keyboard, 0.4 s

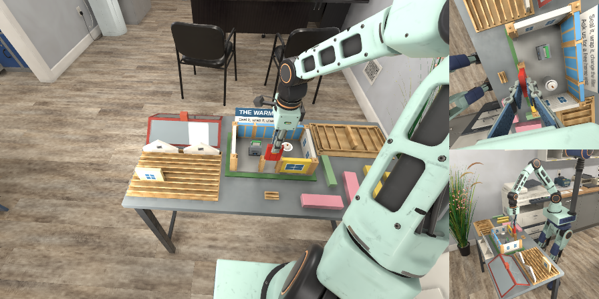R 175 563 471, 0 100 0, 7 0 100, 13. Base. Camera 729, 0 78 63, 100 0 0

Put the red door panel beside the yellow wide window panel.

> f8 x13
